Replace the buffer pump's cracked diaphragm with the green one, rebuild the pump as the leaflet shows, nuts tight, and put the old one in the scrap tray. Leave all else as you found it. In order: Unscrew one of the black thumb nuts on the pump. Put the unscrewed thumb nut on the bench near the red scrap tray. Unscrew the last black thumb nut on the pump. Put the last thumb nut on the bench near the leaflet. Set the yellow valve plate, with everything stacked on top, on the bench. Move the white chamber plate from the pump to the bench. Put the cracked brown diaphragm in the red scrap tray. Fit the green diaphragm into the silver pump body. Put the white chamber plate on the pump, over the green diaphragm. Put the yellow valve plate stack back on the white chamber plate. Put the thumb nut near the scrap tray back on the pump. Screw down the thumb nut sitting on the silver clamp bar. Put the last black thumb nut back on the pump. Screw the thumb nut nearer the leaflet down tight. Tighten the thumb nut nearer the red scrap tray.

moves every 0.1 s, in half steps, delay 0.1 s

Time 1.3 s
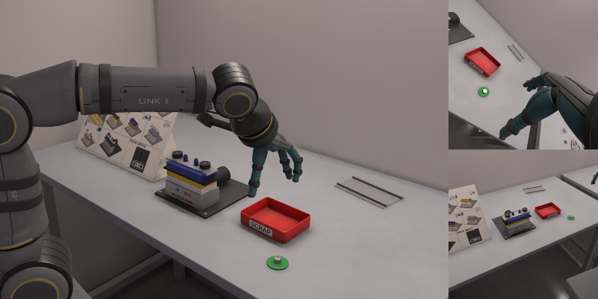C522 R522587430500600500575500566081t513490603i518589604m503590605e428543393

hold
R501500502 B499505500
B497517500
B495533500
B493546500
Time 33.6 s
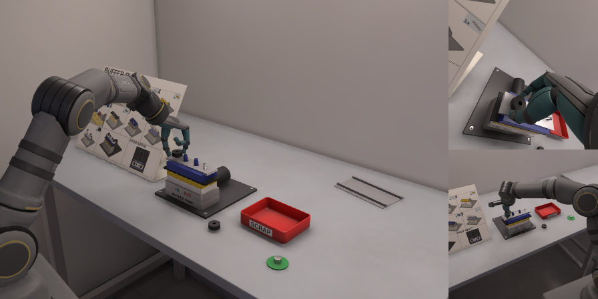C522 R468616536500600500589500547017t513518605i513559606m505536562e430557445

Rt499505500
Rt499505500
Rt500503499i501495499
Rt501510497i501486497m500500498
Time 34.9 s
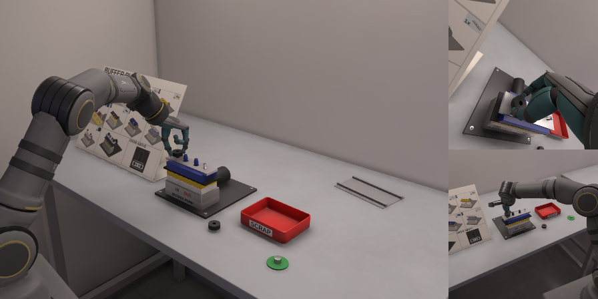C522 R468616536500600500588500547012t513523604i512558605m505536555e430557445

R502484499500480500500
R502470499500482500500
R499458498
R478458502501496502500m500501499
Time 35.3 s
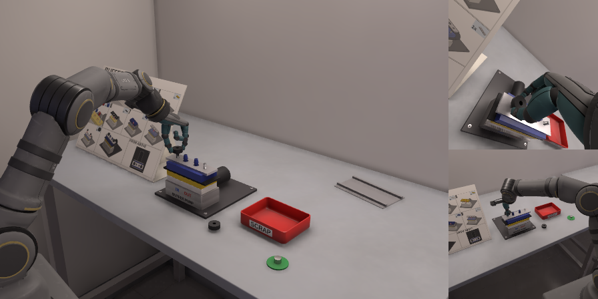C522 R468612536501600500583499555012t513523604i512558605m505536554e430555443

R455470504501494502500
R425500508500490500500e484488492
R406532509500486500500
R403566509500482500500
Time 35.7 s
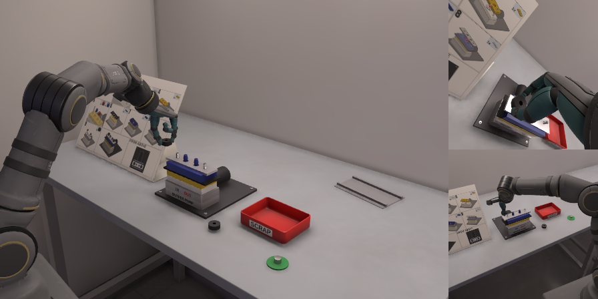C522 R456611537500600500580499560012t513523604i512558605m505537553e427553441

R413588509500478500500
R432606507498478501500
R451612505498480501500
R470608500501484502500
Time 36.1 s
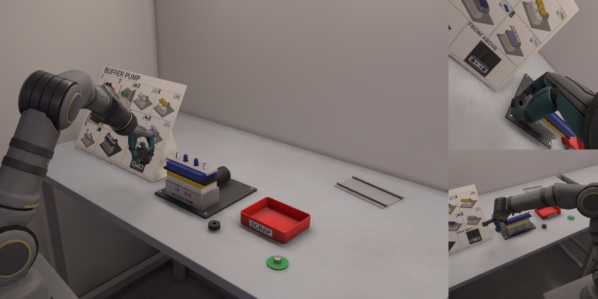C522 R443628539500600500572500570012t513523604i512558605m505537553e425554444

R484596499501488502500
R494574499501492502500
R500552500500496500500t502515496i503485496
R502528499t501505499i501495499
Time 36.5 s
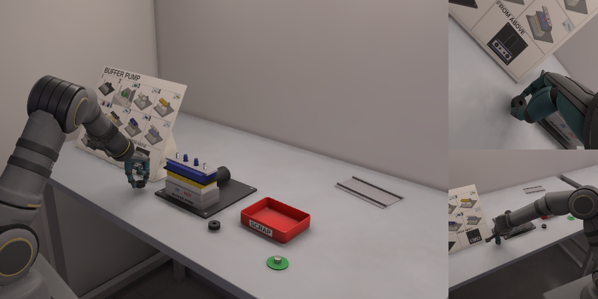C522 R440643539500600500567500574012t513523604i512558605m505537553e427558449

Rt500499500i500501500
Rt500499500
Rt500498500i500502500
Rt500498500i500502500
Rt500493500i500506500m500500501
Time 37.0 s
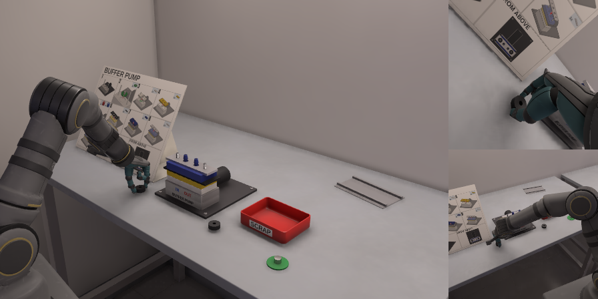C522 R440645539500600500567500574016t513520604i512560605m505537553e426558450

Rt500494500m500499505
Ri500503500m500500505
Rm500500505
Rm500500505
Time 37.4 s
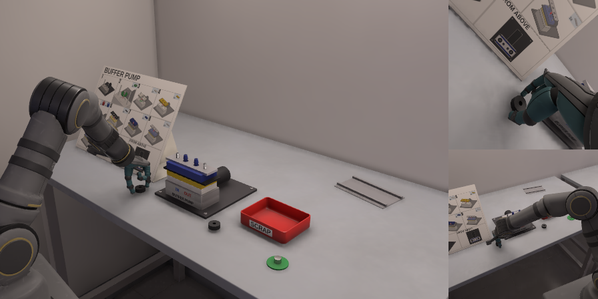C522 R440645539500600500567500574024t513514604i512565605m505537557e426558450

hold
Rm500500503
hold
hold
R503462498t500494500i500505500
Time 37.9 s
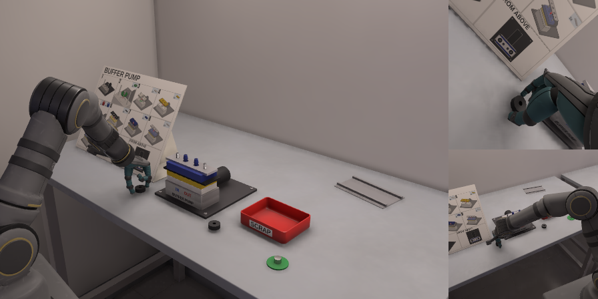C522 R440645539500600500567500574024t513514604i512565605m505537562e426558450

R508422497t500489500i500511500e500480467
R518390494t500484500i500516500e500472454
R531384488t500482499i500518499
R551388484t500485498i501514498
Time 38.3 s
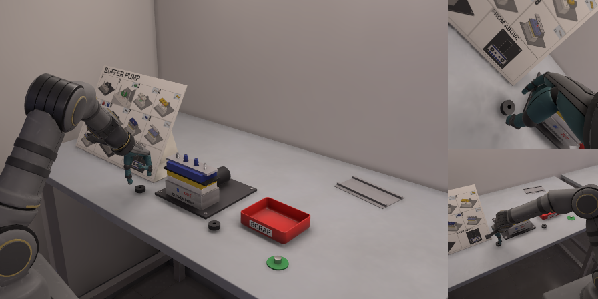C522 R442631538500600500567499574043t512502605i512578606m505537562e426554443

R567396479t500490499
R583410474
R595424469500498500500
R607442465i500501500
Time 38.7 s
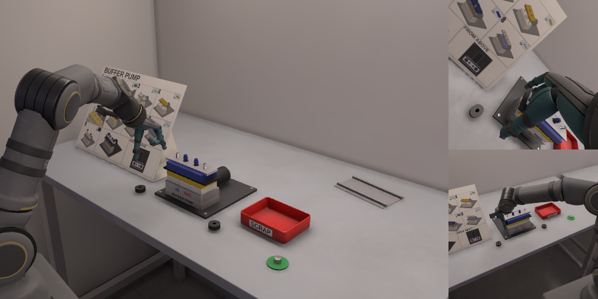C522 R452615535500600500567500574060t512490603i513588604m505537562e427551437

R611462464
R602490469
R583510474
R551516484
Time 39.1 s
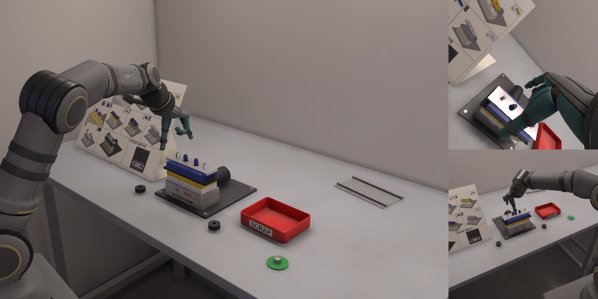C522 R473607528500600500567500575061t512489603i513589604m505537562e433552433

hold
R504502499
hold
hold
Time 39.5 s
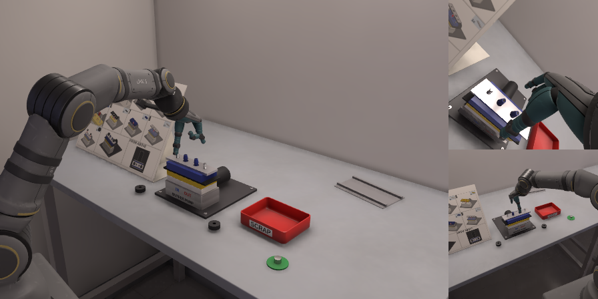C522 R478609527500600500567499574061t512489603i513589604m505537562e434553433

hold
hold
hold
R500500500
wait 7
Rm500500501
Ri501500500m499501510
Ri503500500m498512529
Ri504500501m498531540
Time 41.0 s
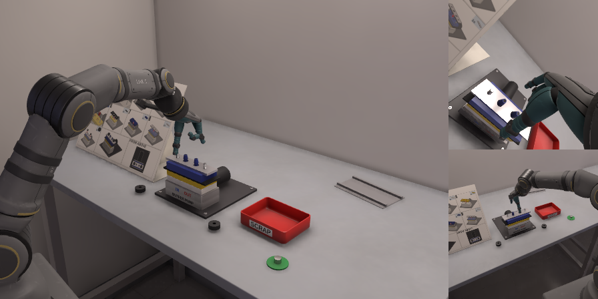C522 R478609527500600500567499574061t512489603i514589604m505537573e434553433

Ri504500500m499549533
Rm500539516
Ri501500500m500525502
Rm500512499
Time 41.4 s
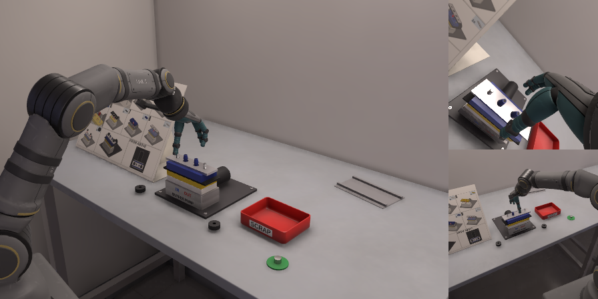C522 R478609527500600500567499574081t512489603i518589604m503583606e434553433

hold
hold
hold
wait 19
R502520499498500501500t500509501i500491501m500495500
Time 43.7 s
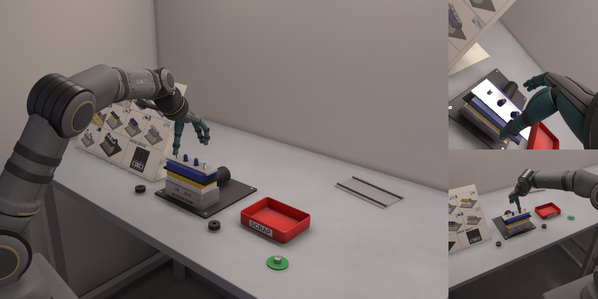C522 R478609527500600500567499574081t512489603i518589604m503590605e434553433

R503540498m500489500e513508500
R503556498t500508501i500492501m500495500
R503556498t500504500m500495500
R499558498t500504500i500496500m500499500
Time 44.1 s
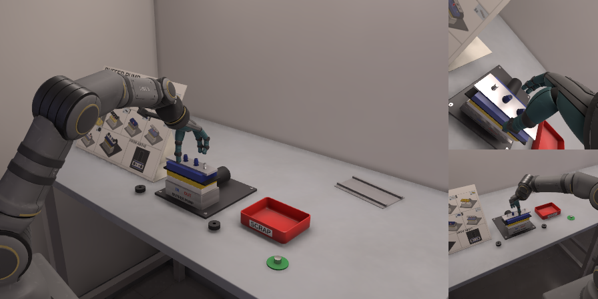C522 R478617527500600500567500574070t513498604i518580605m503582605e436554434

R499556498t500511501i500493501m500497500
R502550499t500500501i501500500
R502540499t500498500i500502500
R502524499
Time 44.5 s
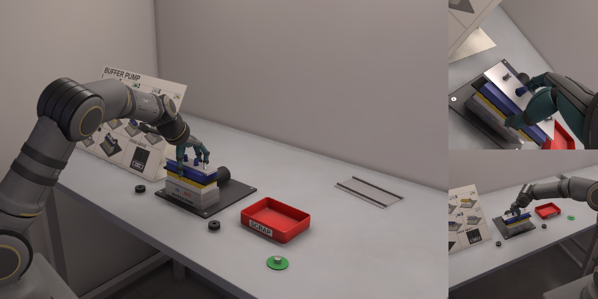C522 R478627527500600500567500575064t512502605i518577606m503580605e437555435

hold
hold
Rt500502500i500497500m500497500
Rt500504500i500495500m500495500
Rt500504500m500495500
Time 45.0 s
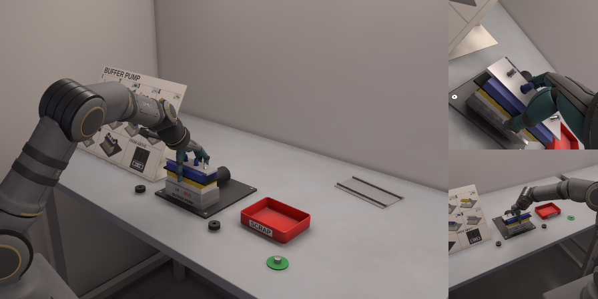C522 R478628527500600500567500574065t513501605i518577605m503578605e437556436

Rt500504500i500495500m500495500
Rt500504500i500495500m500495500
Rt500504500i501500500m500495500
Rt500499500i500499500m500499500
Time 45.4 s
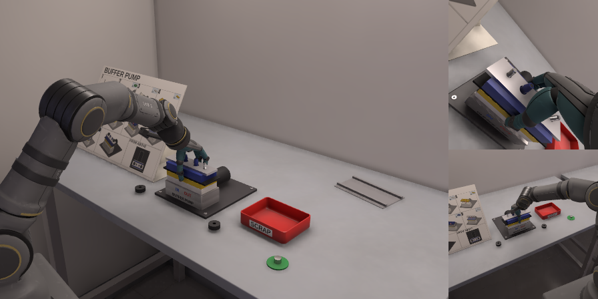C522 R478628527500600500567500574054t513506605i518572605m503573605e437556436

Rt501512500i500492500m500497500
Rt501525497i499483499m500492499
Rt502534493i499478497m500488498
Ri499478497
Rt502533492i499477496m500487497
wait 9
R502462499
R502426499
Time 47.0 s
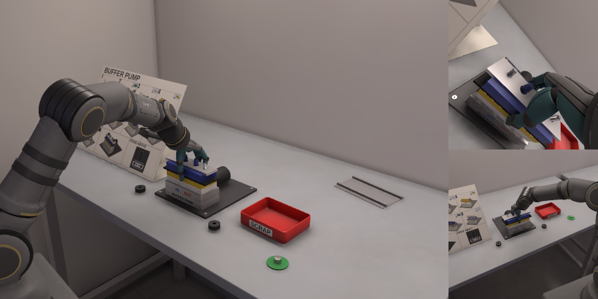C522 R478627527500600499567501575052t512507604i517571605m503572605e437555435

R502392499
R497384500
R486390508
R467404516
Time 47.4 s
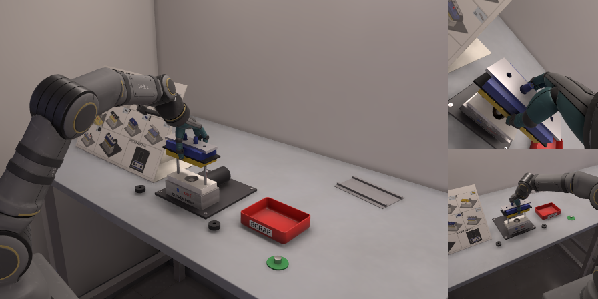C522 R477608527500600500567500574052t512507604i517571605m503572605e434553433

R439436529
R419470540e483500521
R407502547
R405522548
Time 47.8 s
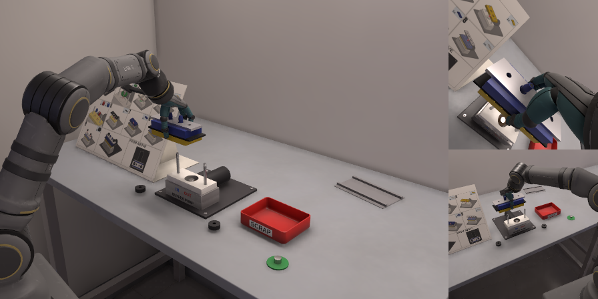C522 R464601534500600500567500574052t512507604i517571605m503572605e430552436

R406534545
R407542544
R412548543
R415552540
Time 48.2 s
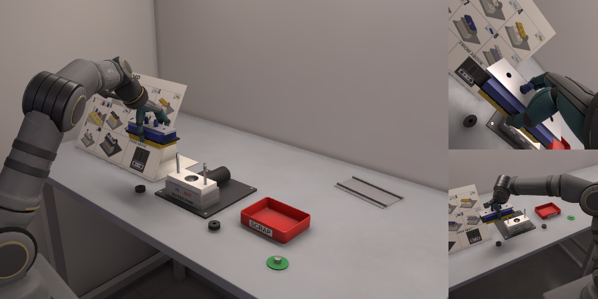C522 R447609542500600499567500574052t512507604i517571605m503572605e427554443

R417558539
R418560538
R421564538
R424568536
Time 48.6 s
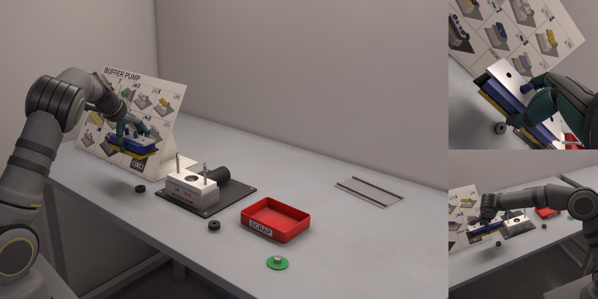C522 R432620550500600499567501574052t512507604i517571605m503572605e424558452

R429574535
R435578530e486542551
R447578523e489542544
R462572517e491536537
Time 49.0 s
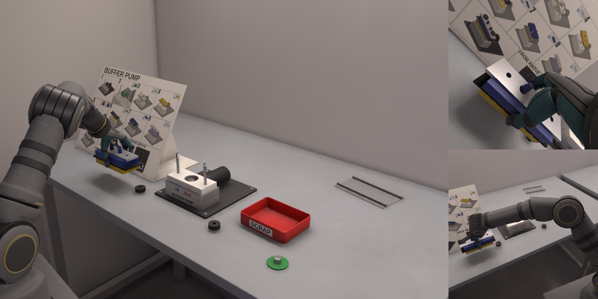C522 R419635556500600499567501574052t512507604i517571605m503572605e421566461

R481560507e491526525
R492546503t501526496i500483498m501491499
R499526498t500509500i500494500m500497500
Rt500499500i500501500m500501500
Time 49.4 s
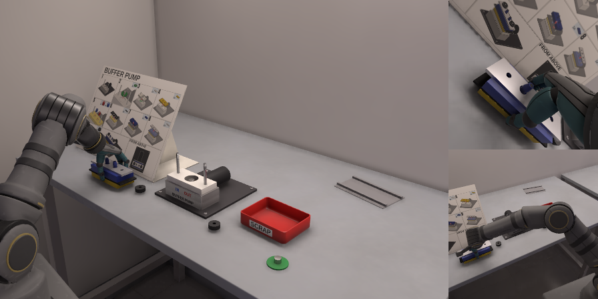C522 R417645557500600500567500574053t512507605i517572605m503572605e419570465

R500500497498500501500t500499500m500501500
Rt500499500i500502500m500502500
Rt500498500i500502500m500502500
Rt500494499i500505500m500506500
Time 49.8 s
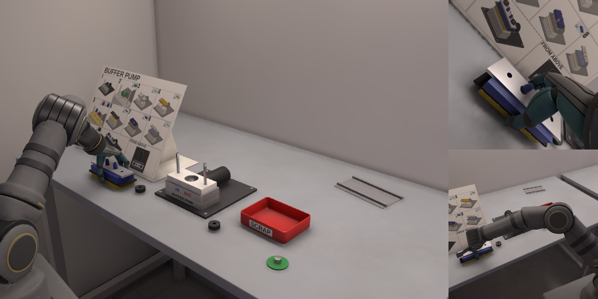C522 R417645557500600499567501574058t512504604i517574605m503575605e420570465

Rt500493500i500508500m500508500
Rt500495500i500506500m500505500
Rt501498500i500501500m500501500
Rt501501500m501498500
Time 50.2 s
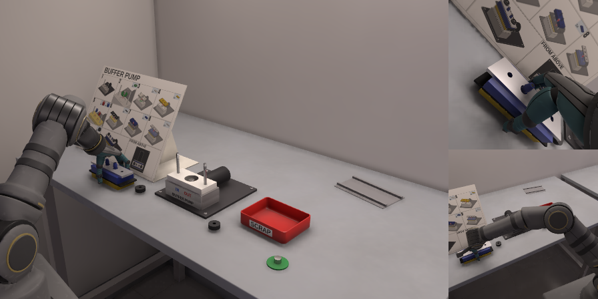C522 R417645557500600499567501574067t513499604i518579605m504579605e420570465

hold
Rt500501500i501499500
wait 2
R502462499t500499500i500502500m500501500
R506426498
R518404491
R534412481m500501500
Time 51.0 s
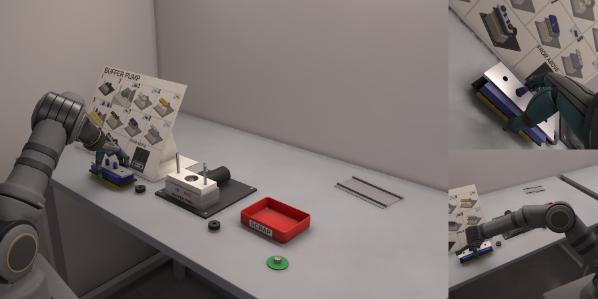C522 R417637557500600499567501574069t513499604i518581605m504580605e420567462

R561426468
R584436458
R599446451
R604454448500500500500
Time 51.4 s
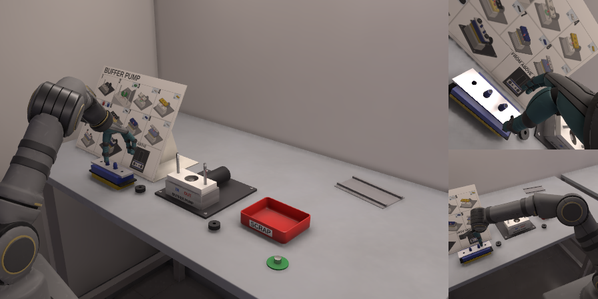C522 R429624551500600499567501574070t513498604i518581605m504580605e424559452

R606462448
R608466447e528476445
R610472446502500499500e528482448
R610480446
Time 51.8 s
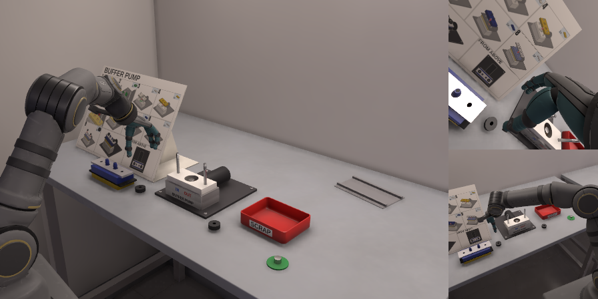C522 R448617542500600500567501575070t513498604i518581605m504580605e429554442

R611490444
R610502446
R604524448
R591548455
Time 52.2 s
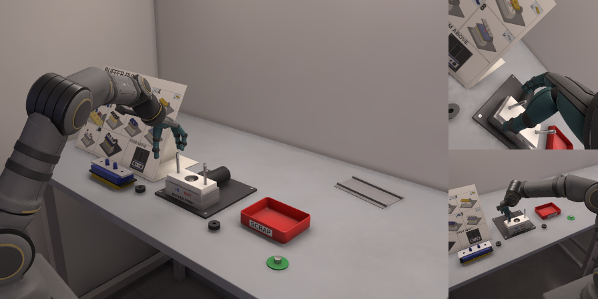C522 R468616532500600500567500575070t513498604i518581605m504580605e433554435

R562566469
R534572482
R511562494
R503546498
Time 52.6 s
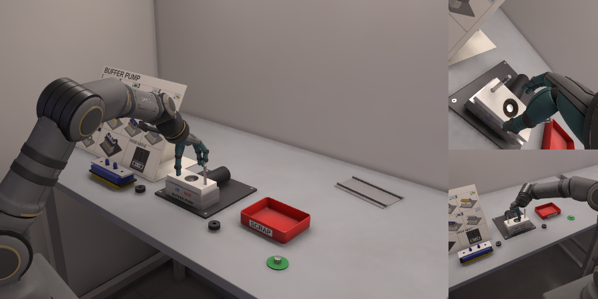C522 R478627527500600500566500575070t513498604i518581605m504580605e437556435

R502526499
hold
hold
R500498500t500504500i500497500m500497500
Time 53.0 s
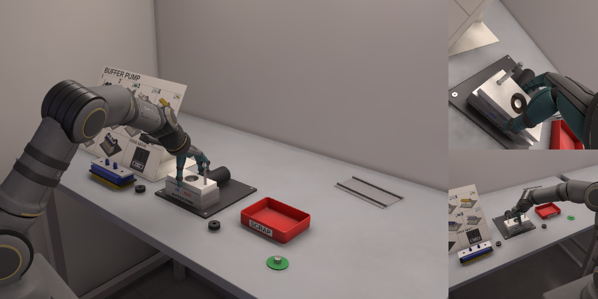C522 R478632526500600500567500575070t513498604i518581605m504580605e437556436

Rt500506500i500495500m500495500
Rt500506500
Rt500506500i500495500m500495500
Rt500506500i500495500m500495500
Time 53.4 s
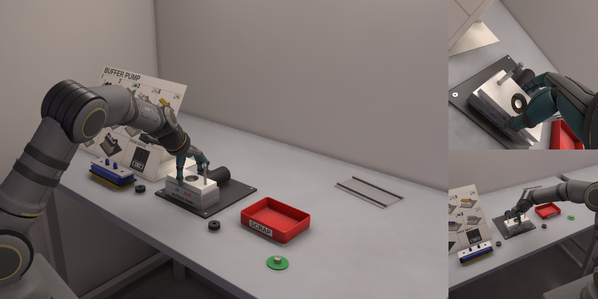C522 R478632527500600500567500575059t513504604i518576605m504576605e437556436

Rt500506500i500495500m500495500
Rt499500500i500499500m499500500
Rt501520498i500488499m500494499
Rt503540490i499475496m500487497
Rt505553479i499465491m500481495
Rm500481496
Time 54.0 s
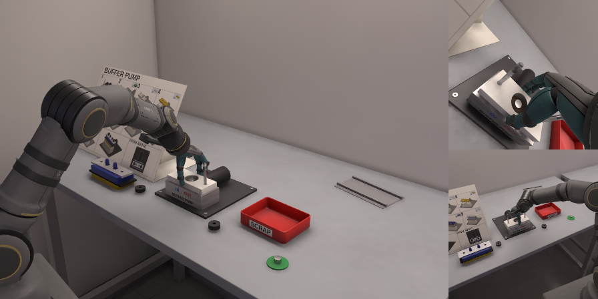C522 R478632527500600500567500575051t513509604i517572605m503573605e437556436

Rt506552477i500463489m501479495
hold
Ri499463490
hold
hold
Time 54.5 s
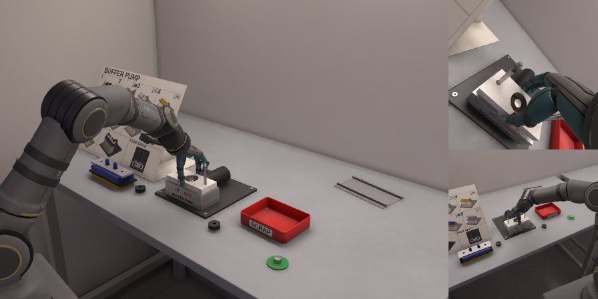C522 R478632526500600500567500574051t514508605i520572605m505572605e437556436

R501464502
R503426500
R502390499
R500378497e489484476
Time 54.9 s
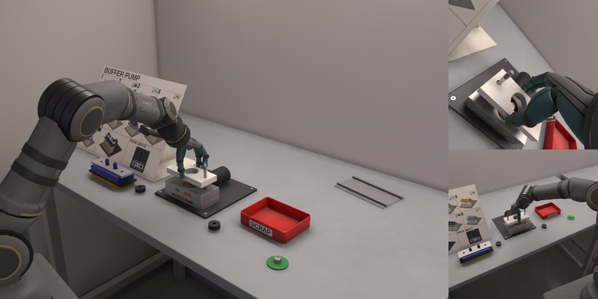C522 R478622526500600500567500574051t514508605i520572605m505572605e436555434

R499372498
R495378494
R478402484
R461440472
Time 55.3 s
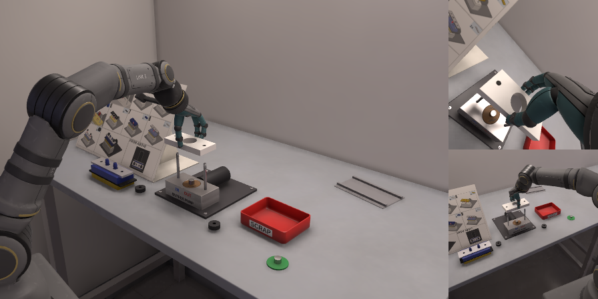C522 R477600526500600500567500575051t513508605i520572605m505572605e433552431

R442496461
R435544455
R435580455
R443596458
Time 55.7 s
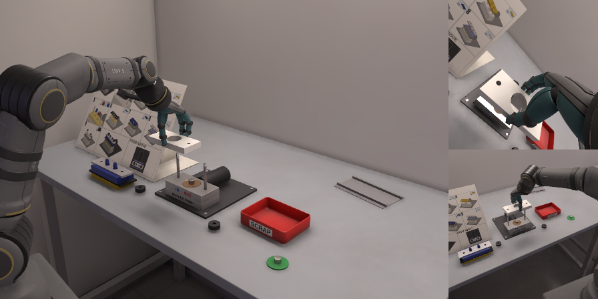C522 R465605518501600501567499575051t513508605i520572605m505572605e421546425

R449604464
R453608465
R458610469
R465610474
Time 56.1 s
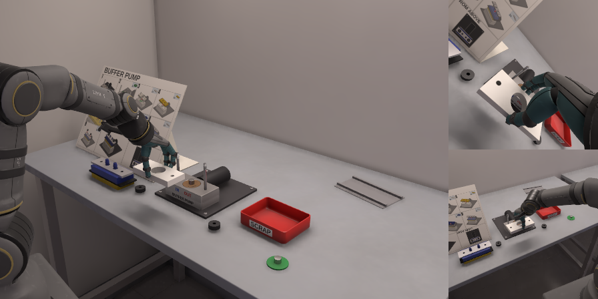C522 R456625512500600500567499574051t513508605i520572605m505572605e416545424

R474602482
R481588489
R491566495t507552476
R498546497t505543486i497472494m499484497
